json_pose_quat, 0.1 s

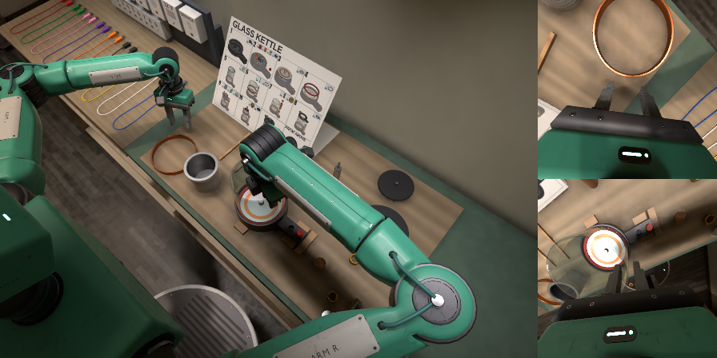R 479 -71 182, 1 0 -100, -34 -94 0, 22. L 545 381 68, -19 -10 -98, -42 91 -1, 46. Base. Camera 217 -350 916, 35 37 -86, 65 -75 -6
{"right": {"position": [0.479, -0.071, 0.182], "rotation": [0.001, 0.985, -0.172, 0.003], "gripper": 0.022}, "left": {"position": [0.545, 0.381, 0.068], "rotation": [0.104, 0.216, -0.970, 0.027], "gripper": 0.046}, "base": [0.000, 0.000, 0.000]}

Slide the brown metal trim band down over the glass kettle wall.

{"right": {"position": [0.476, -0.066, 0.209], "rotation": [0.001, 0.986, -0.166, 0.005], "gripper": 0.028}}
